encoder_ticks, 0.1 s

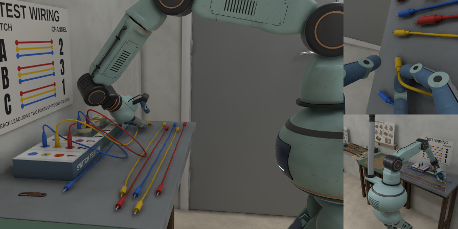R joints 6 63 71 -53 77 -36, 479 -256 27, -40 -75 -53, 25 47 -85, 21, tips 0 -38 147, 7 4 147, -7 4 147. Torso joints 278. Base. Camera 224 885 308, 13 -97 -22, -99 -14 0
2120,2769,2854,1445,2920,1634,21,0,-38,147,7,4,147,-7,4,147,278,0,0,2048

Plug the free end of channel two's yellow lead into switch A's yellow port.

2120,2769,2854,1445,2920,1634,13,0,-27,150,7,4,147,-7,5,147,278,0,0,2048
